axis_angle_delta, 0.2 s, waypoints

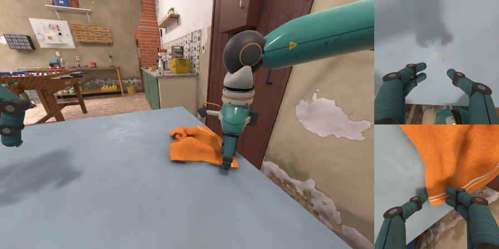R 405 -239 21, 2 -3 -100, 73 -68 3, 35, tips 0 -27 145, 12 25 147, -12 25 147. L 444 164 148, 0 0 -100, 0 -100 0, 40, tips 0 29 145, 12 -28 147, -12 -28 147. Base. Head -23 26. Camera 193 -36 248, 83 -35 -44, -39 -92 0

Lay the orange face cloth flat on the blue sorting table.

right position: 0.0 0.0 -0.1; gripper: 3.5; thumb: 0.0 0.0 0.0; index: 0.0 0.0 0.0; middle: 0.0 0.0 0.0
left position: 0.0 0.0 0.0; gripper: 4.0; thumb: 0.0 0.0 0.0; index: 0.0 0.0 0.0; middle: 0.0 0.0 0.0
base: 0.0 0.0 0.0
